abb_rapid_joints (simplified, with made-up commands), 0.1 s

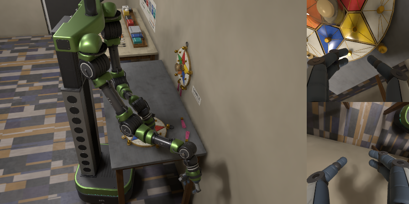R joints 30 31 69 -18 -63 -152, 619 -562 904, 0 0 -100, -58 82 0, 46, tips 0 -32 146, 12 31 146, -12 31 147. L joints -60 10 97 -21 -72 -146, 366 -192 882, -1 0 -100, 89 -45 0, 40, tips 0 29 145, 12 -28 146, -12 -28 146. Torso joints 668. Base. Camera 416 -1319 2110, -2 77 -64, 100 5 4
T_ROB_R: MoveAbsJ [29.6,31.0,68.8,-17.9,-63.4,-152.0], v10, fine, tool0;
T_ROB_R: g_MoveTo 46.5;
T_ROB_R: Set_thumb [0.0,-32.4,145.9];
T_ROB_R: Set_index [11.5,31.2,146.5];
T_ROB_R: Set_middle [-11.5,31.2,146.6];
T_ROB_L: MoveAbsJ [-59.7,9.6,96.7,-21.3,-72.3,-146.5], v10, fine, tool0;
T_ROB_L: g_MoveTo 40.1;
T_ROB_L: Set_thumb [0.0,29.0,145.4];
T_ROB_L: Set_index [11.5,-28.4,146.4];
T_ROB_L: Set_middle [-11.5,-27.9,146.4];
Set_torso [668.1];
Set_base [0.0,0.0,0.0];

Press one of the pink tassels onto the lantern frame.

T_ROB_R: g_MoveTo 46.2;
T_ROB_R: Set_thumb [0.0,-31.5,145.4];
T_ROB_R: Set_index [11.5,30.6,146.5];
T_ROB_R: Set_middle [-11.5,30.7,146.6];
T_ROB_L: MoveAbsJ [-53.6,13.5,91.7,-21.1,-70.6,-147.7], v300, fine, tool0;
T_ROB_L: g_MoveTo 40.4;
T_ROB_L: Set_thumb [0.0,28.9,145.6];
T_ROB_L: Set_index [11.5,-28.3,146.8];
T_ROB_L: Set_middle [-11.5,-28.4,146.4];
